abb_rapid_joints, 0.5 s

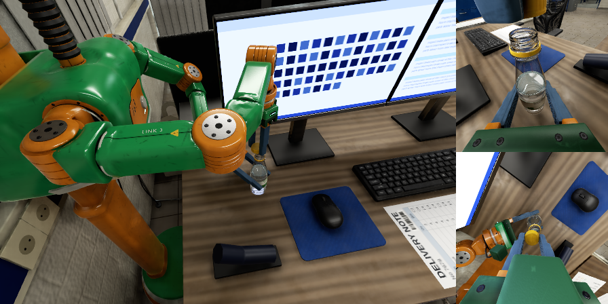R joints 87 12 -79 78 -94 99 -144, 394 -35 196, -1 1 -100, 48 -88 -1, 31. L joints 54 26 -107 99 -22 -43 -87, 410 -45 62, 67 -55 -50, -64 -77 0, 50. Torso joints 781. Camera 281 -431 599, 6 70 -71, 98 -16 -7
T_ROB_R: MoveAbsJ [87.4,12.4,-78.9,78.0,-94.2,99.5,-143.6], vmax, fine, tool0;
T_ROB_R: g_MoveTo 30.5;
T_ROB_L: MoveAbsJ [53.5,26.0,-107.5,99.2,-21.9,-42.9,-86.9], vmax, fine, tool0;
T_ROB_L: g_MoveTo 49.5;
Set_torso [780.9];

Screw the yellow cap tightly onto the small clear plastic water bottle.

T_ROB_R: MoveAbsJ [87.3,12.1,-79.1,76.5,-94.5,99.1,-144.9], vmax, fine, tool0;
T_ROB_R: g_MoveTo 20.8;
T_ROB_L: MoveAbsJ [53.6,26.0,-107.6,99.2,-21.8,-43.0,-87.1], vmax, fine, tool0;
T_ROB_L: g_MoveTo 39.5;
